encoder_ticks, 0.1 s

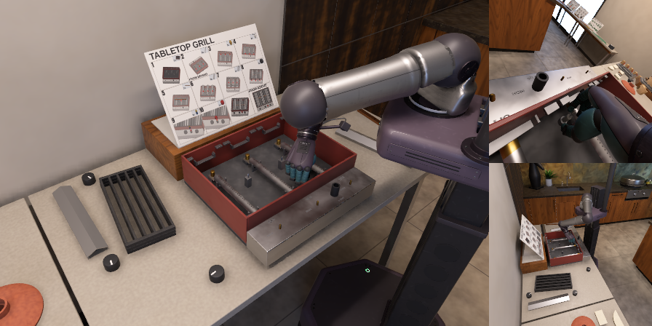R joints -49 98 -52 114 117 103 -172, 318 97 67, -9 8 -99, -15 98 10, 14, tips 15 26 125, 15 68 125, 6 43 74, -10 40 66, -21 39 59. Torso joints 868. Base. Camera 57 907 833, 39 -67 -64, -86 -51 1
1491,3161,1455,3348,3376,3217,86,14,15,26,125,15,68,125,6,43,74,-10,40,66,-21,39,59,868,0,0,2048

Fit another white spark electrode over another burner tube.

1490,3159,1455,3345,3375,3216,90,8,16,32,124,16,64,124,6,43,71,-10,41,64,-21,39,57,868,0,0,2048
